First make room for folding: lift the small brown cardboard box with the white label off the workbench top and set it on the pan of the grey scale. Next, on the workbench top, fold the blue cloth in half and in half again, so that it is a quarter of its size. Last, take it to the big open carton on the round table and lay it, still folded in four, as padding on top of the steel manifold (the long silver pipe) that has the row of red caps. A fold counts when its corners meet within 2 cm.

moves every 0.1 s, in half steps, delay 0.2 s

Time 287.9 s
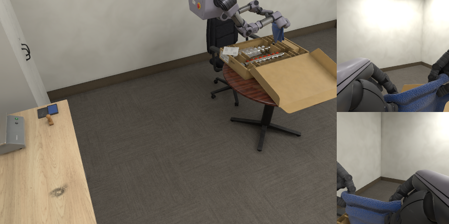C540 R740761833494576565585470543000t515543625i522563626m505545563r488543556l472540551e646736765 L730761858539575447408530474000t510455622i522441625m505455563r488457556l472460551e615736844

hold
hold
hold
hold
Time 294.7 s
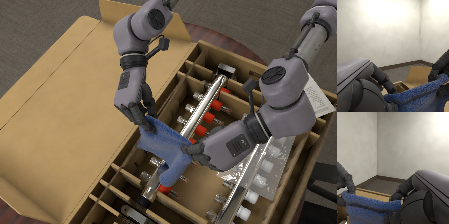C561 R480653327540575447454467418000t515544625i522563626m505545563r488543556l472540551e514617441 L502653312436575520561533572000t510455622i522441625m505455563r488457556l472460551e588611388

R505534510 L506536508500502500500
R513542523 L514542521
R519534532 L519534532
R522528537 L523528539503500499500
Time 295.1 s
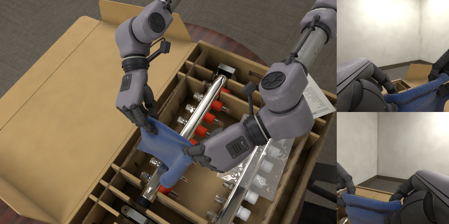C561 R481657328540575447454467418000t515544625i522563626m505545563r488543556l472540551e514618441 L503657313437575520561533572000t510455623i522441625m505455563r488457556l472460551e588611388

R522522537503500499500 L523522539
R521516532505500497500 L520516534504500499500
R520514530 L518514529505500497500
R512510521503498499500 L511508518
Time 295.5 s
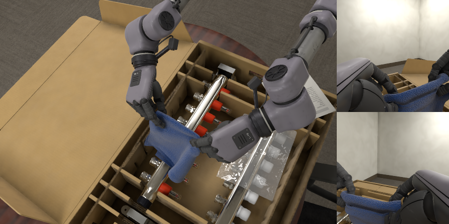C561 R485663335540575448453468417000t515544625i522563626m505545563r488543556l472540551e519627448 L508663321437575521562532572000t510455623i522441625m505455563r488457556l472460551e592622396

L504504508
hold
hold
hold
